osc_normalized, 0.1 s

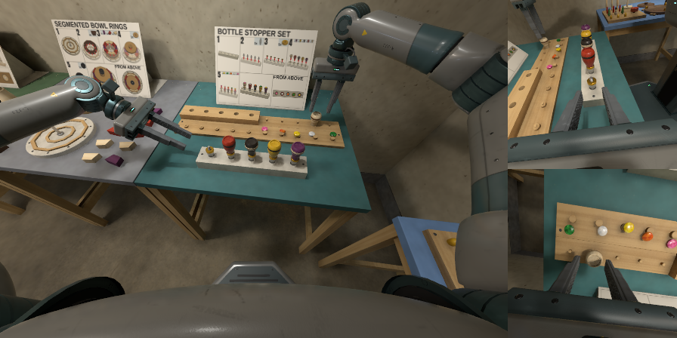R 707 -259 85, 0 0 -100, 13 99 0, 54. L 526 219 92, -11 -84 -53, -99 13 0, 42. Base. Camera 129 1 472, 59 0 -80, 0 -100 0

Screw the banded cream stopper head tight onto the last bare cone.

[0.000, 0.006, -0.051, 0.000, 0.000, 0.000, 0.16, 0.000, 0.000, 0.000, 0.000, 0.000, 0.000, 0.34, 0.000, 0.000, 0.000]
